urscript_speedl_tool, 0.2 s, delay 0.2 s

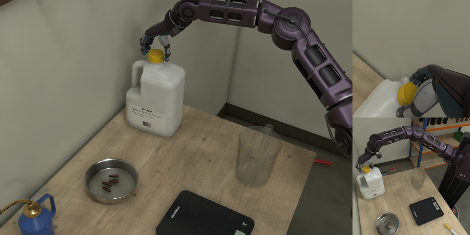R -23 665 1076, 1 100 0, -89 0 46, 60, tips 13 3 104, 18 76 105, 3 75 105, -11 76 102, -23 76 91. Camera 934, 4 64 76, 100 -6 0

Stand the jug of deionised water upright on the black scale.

speedl(in_tool([-0.002, -0.001, -0.002, 0.00, 0.00, -0.91]), a=5)
rq_move(63)
set_thumb([0.000, 0.000, 0.000])
set_index([0.000, 0.000, 0.000])
set_middle([0.000, 0.000, 0.000])
set_ring([0.000, 0.000, 0.000])
set_little([0.000, 0.000, 0.000])
